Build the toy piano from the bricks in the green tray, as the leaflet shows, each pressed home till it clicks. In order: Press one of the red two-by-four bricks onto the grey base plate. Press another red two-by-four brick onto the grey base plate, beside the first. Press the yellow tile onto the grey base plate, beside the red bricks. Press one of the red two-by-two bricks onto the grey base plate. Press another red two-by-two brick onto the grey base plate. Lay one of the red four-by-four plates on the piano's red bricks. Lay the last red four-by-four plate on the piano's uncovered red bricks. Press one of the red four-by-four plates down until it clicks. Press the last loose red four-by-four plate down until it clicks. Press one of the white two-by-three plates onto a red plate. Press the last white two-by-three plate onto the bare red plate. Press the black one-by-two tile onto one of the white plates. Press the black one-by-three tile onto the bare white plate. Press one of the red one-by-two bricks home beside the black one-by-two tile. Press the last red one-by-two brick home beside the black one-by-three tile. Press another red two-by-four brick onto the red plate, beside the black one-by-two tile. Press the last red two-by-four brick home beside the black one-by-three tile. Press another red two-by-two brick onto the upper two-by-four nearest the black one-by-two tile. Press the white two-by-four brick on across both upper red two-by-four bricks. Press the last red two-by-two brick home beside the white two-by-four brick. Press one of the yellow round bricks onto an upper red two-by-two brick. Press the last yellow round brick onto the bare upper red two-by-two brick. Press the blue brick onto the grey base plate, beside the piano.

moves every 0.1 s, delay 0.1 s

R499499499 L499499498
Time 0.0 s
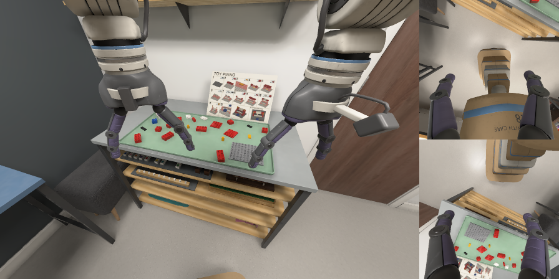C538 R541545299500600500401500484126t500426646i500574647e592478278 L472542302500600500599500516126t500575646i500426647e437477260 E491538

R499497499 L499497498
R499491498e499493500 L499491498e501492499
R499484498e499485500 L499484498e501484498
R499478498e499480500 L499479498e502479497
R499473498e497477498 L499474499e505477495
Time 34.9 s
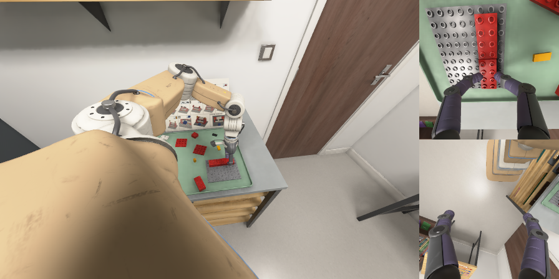C545 R585543223500600500446500584126t500426646i500574647e586476169 L523638355501600498486502599017t500516646i500482645e477542361 E558546

L499506499
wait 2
L499502499t500491497i500513497
L499499499t500496498i500507498
L499499499t500505500i500498500
L499500499t500513502i500491501
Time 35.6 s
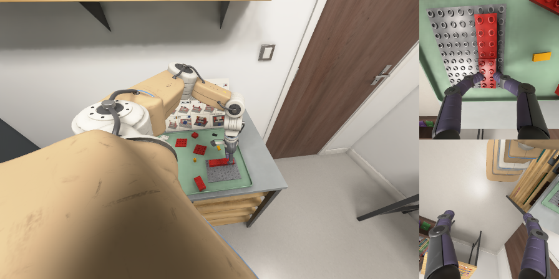C545 R585543223500600500446500584126t500426646i500574647e586476169 L523637355501600498486502599015t500513644i500482646e476542361 E558546

L499497500t500515502i500490501
L499492499501500500500
L499488498502500501500
L499488495502500501500t500501500
L498492487
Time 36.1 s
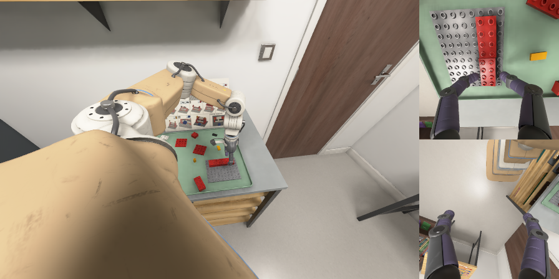C545 R585543223500600500446500584126t500426646i500574647e586475168 L523635354500600500486500599039t500528646i500473646e476540361 E558546

L497497481
L497499482
L498500488
L499503494
L499505497
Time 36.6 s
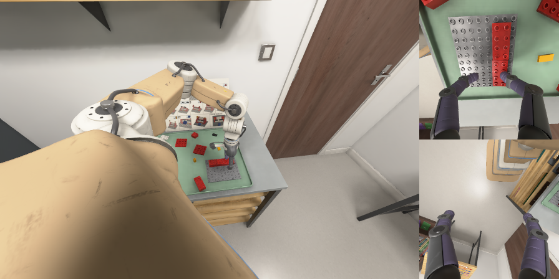C545 R585543223500600500446500584126t500426646i500574647e586475168 L522635347500600501486499599040t500529646i500472646e477541361 E558546

L499507498
L499508499
L499510499
L499510498t500499501
hold
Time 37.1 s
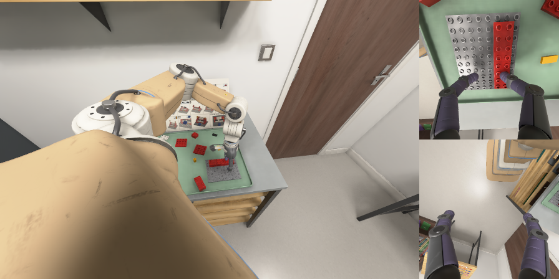C545 R585543223500600500446500584126t500426646i500574647e586476169 L522637348500600502486498599039t500528645i500472646e478542361 E558546

hold
L499500498t500500502e500496501
L499490497
L499480498498500500500t500500502
L498474498t500500501
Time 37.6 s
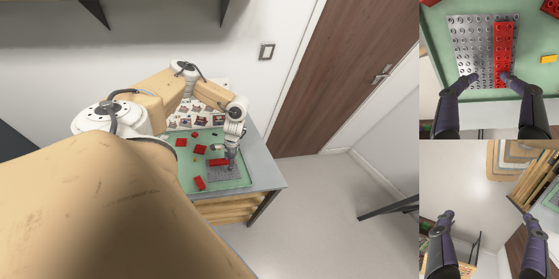C545 R585542223500600500446500584126t500426646i500574647e585475168 L522633347500600501486499599039t500528646i500472646e477538361 E558546

L499482498t500500499
Lt500500499e501495500
hold
hold
hold
